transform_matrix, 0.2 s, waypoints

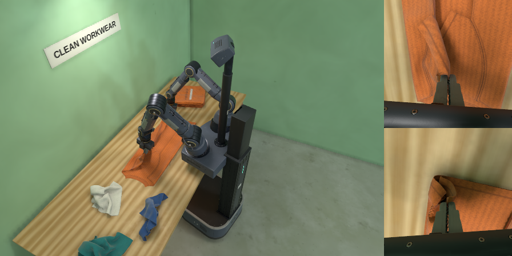R 540 -98 855, 12 7 -99, -86 -49 -14, 2. L 348 347 920, 14 2 -99, -98 -15 -14, 2. Base. Camera -607 1041 2184, 46 -58 -68, -79 -62 -1
right matrix: 0.490 -0.863 0.122 0.540 -0.871 -0.486 0.067 -0.098 0.001 -0.139 -0.990 0.855; gripper: 0.002
left matrix: 0.152 -0.978 0.143 0.348 -0.988 -0.151 0.021 0.347 0.001 -0.144 -0.990 0.920; gripper: 0.002
base: 0.000 0.000 0.000

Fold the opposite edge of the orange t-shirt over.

right matrix: 0.521 -0.845 0.121 0.550 -0.854 -0.516 0.072 -0.066 0.002 -0.141 -0.990 0.855; gripper: 0.000
left matrix: 0.186 -0.973 0.138 0.344 -0.983 -0.184 0.029 0.374 -0.003 -0.141 -0.990 0.921; gripper: 0.000
base: -0.007 -0.012 -0.030
